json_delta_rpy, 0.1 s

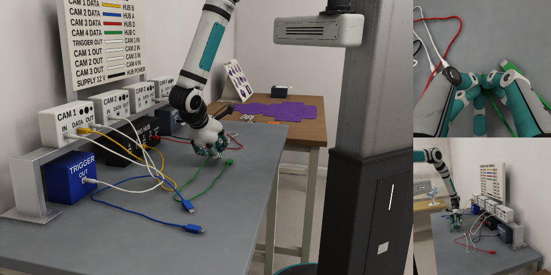R 178 405 41, 33 -56 -76, -37 66 -66, 19, tips 0 -13 144, 10 -3 143, 15 12 145, -15 12 145, -10 -3 143. Base. Camera -751 934 401, 85 -45 -29, -47 -88 0

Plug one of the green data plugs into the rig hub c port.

{"arm": {"position": {"x": 0.2, "y": 0.4, "z": 0.8}, "grip": 0.02}}
